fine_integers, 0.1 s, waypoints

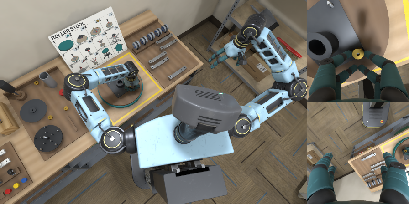R 376 -304 1192, 0 0 -100, 0 100 0, 112, tips 19 -66 131, 19 66 131, -19 66 131, -19 -66 131. L 457 140 848, 0 0 -100, 4 -100 0, 25, tips 19 21 131, 19 -21 131, -19 -8 127, -19 9 128. Base. Camera -24 165 1861, 33 -14 -93, -16 -98 9
37603,-30356,119186,3,-31401,-20,11170,1859,-6584,13116,1857,6569,13122,-1857,6569,13122,-1857,-6569,13122,45707,13957,84846,31401,595,6,2514,1891,2080,13083,1857,-2054,13140,-1857,-788,12745,-1857,871,12773,0,0,0

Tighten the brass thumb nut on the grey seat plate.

37670,-30432,119146,3,-31406,-14,11170,1859,-6583,13117,1857,6567,13123,-1857,6567,13123,-1857,-6567,13123,45975,13264,84816,30512,7461,28,2968,1895,2278,13071,1857,-2286,13125,-1857,-1033,12749,-1857,1263,12783,45,35,-6
